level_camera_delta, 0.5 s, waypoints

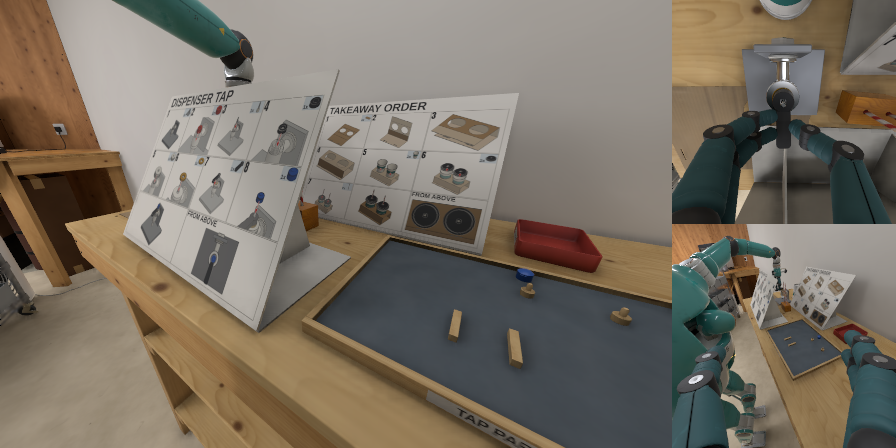R 336 -110 -126, -55 29 78, 82 3 57, 126, tips 0 -75 146, 12 74 147, -12 74 147. L -218 74 589, -1 100 -1, 82 0 -58, 12, tips 0 14 145, 12 -15 146, -12 -14 147. Base. Head 48 22. Camera 1060, 0 37 93, 100 0 0

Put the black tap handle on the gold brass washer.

R500500500 L500501500500500500512t500507500i500494500m500494500 B500500500
